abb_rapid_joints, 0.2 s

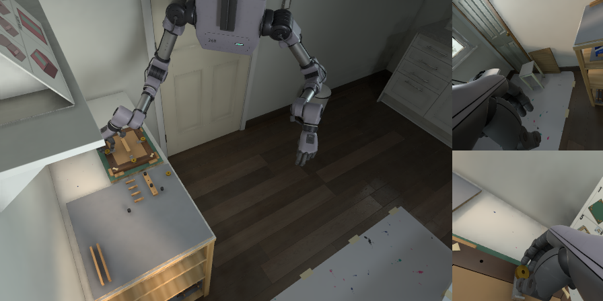R joints -3 22 81 -16 -63 73, 413 -521 65, 1 -3 -100, 44 -90 3, 20, tips 14 28 125, 22 65 125, 5 63 125, -12 43 55, -28 40 51. L joints -20 42 122 25 -59 24, 401 401 202, 0 -1 -100, -100 1 0, 34, tips 15 -23 124, 23 -71 125, 5 -71 125, -11 -40 66, -27 -38 60. Torso joints 709. Base. Camera 1288 117 1142, -68 -4 -73, -14 99 8
T_ROB_R: MoveAbsJ [-3.2,21.6,80.8,-15.6,-62.7,73.2], vmax, fine, tool0;
T_ROB_R: g_MoveTo 20.5;
T_ROB_R: Set_thumb [14.4,28.3,124.6];
T_ROB_R: Set_index [22.1,64.9,125.3];
T_ROB_R: Set_middle [5.0,62.6,124.9];
T_ROB_R: Set_ring [-11.8,43.1,55.4];
T_ROB_R: Set_little [-27.7,40.1,51.2];
T_ROB_L: MoveAbsJ [-20.4,42.3,122.1,25.3,-59.3,24.1], vmax, fine, tool0;
T_ROB_L: g_MoveTo 33.6;
T_ROB_L: Set_thumb [15.2,-22.6,124.0];
T_ROB_L: Set_index [22.7,-71.2,125.2];
T_ROB_L: Set_middle [5.0,-71.3,125.1];
T_ROB_L: Set_ring [-11.3,-40.4,65.5];
T_ROB_L: Set_little [-27.1,-37.9,59.8];
Set_torso [709.4];
Set_base [0.0,0.0,0.0];

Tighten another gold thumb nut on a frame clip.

T_ROB_R: MoveAbsJ [-10.2,28.6,85.6,0.2,-45.9,48.2], vmax, fine, tool0;
T_ROB_R: g_MoveTo 28.6;
T_ROB_R: Set_thumb [14.4,23.3,124.6];
T_ROB_R: Set_index [22.1,68.9,125.3];
T_ROB_R: Set_middle [5.0,68.6,124.9];
T_ROB_R: Set_ring [-11.8,42.1,57.4];
T_ROB_R: Set_little [-27.7,39.1,53.2];
T_ROB_L: MoveAbsJ [-20.3,42.1,122.0,25.1,-59.4,24.0], vmax, fine, tool0;
T_ROB_L: g_MoveTo 34.0;
T_ROB_L: Set_thumb [15.1,-22.7,124.0];
T_ROB_L: Set_index [22.7,-71.3,125.3];
T_ROB_L: Set_middle [5.0,-71.1,124.3];
T_ROB_L: Set_ring [-11.4,-40.4,65.6];
T_ROB_L: Set_little [-27.2,-38.1,59.3];
Set_base [-0.1,0.0,0.0];
